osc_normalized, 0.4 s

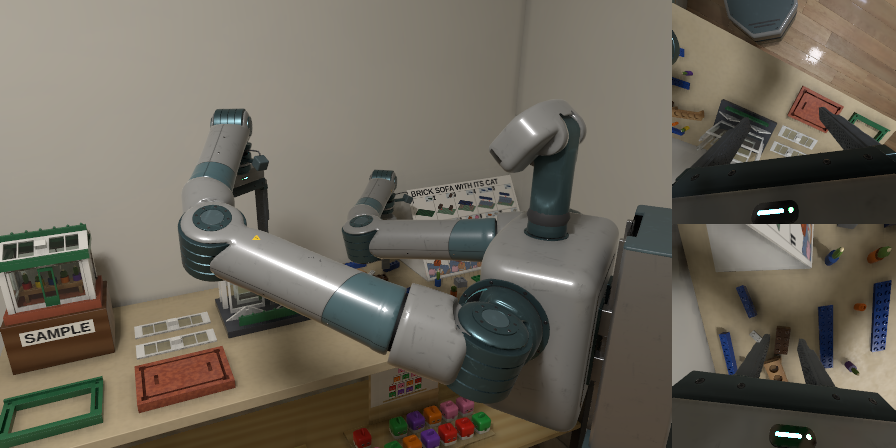R 613 -467 876, 0 0 -100, -71 70 0, 52. L 668 83 1123, 0 0 -100, 0 100 0, 128. Base. Camera -99 850 1561, 52 -78 -35, -83 -55 -2

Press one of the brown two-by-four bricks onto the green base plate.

[0.025, 0.023, -0.119, -0.002, 0.003, 0.017, 0.19, 0.000, 0.000, 0.000, 0.000, 0.000, 0.000, -1.00, 0.000, 0.000, 0.000]
